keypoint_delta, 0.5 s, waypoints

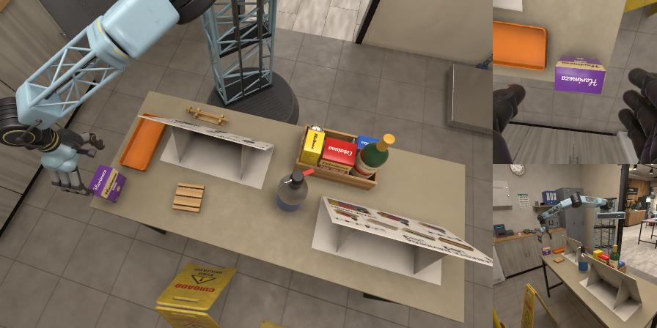R -519 783 324, 0 100 2, -21 2 -98, 127, tips 0 -76 176, 30 74 178, 0 74 178, -30 74 178. Camera 1003, -4 92 38, 100 4 0

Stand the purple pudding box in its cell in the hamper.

R483593496502502491496497502t500500500i500500500m500500500
